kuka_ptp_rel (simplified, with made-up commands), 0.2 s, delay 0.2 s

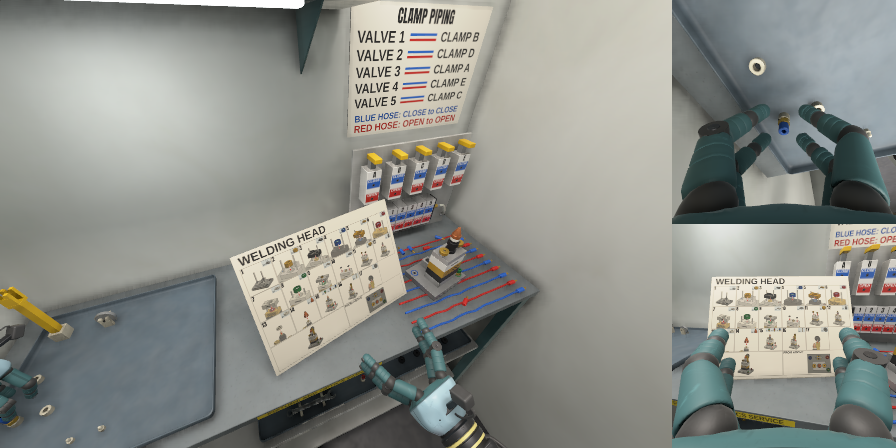R joints -38 37 -22 134 8 9 94, 357 -64 1012, 76 64 7, 64 -77 0, 112, tips 19 -66 131, 19 66 131, -19 66 131, -19 -66 131. L joints 94 115 -114 81 -93 76 -114, 175 676 905, -13 0 -99, 14 -99 -2, 29, tips 19 23 131, 19 -22 131, -19 -23 131, -19 22 131. Torso joints 758. Base. Camera 135 16 1470, 77 12 -62, 16 -99 0

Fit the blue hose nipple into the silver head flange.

L: PTP_REL {A1 -0.06, A2 -0.35, A3 -1.00, A4 -0.19, A5 0.30, A6 -1.00, A7 0.16}
L: GRIP(27.2)
L: SET_middle({middle_x 0.0, middle_y 1.0, middle_z 0.1})
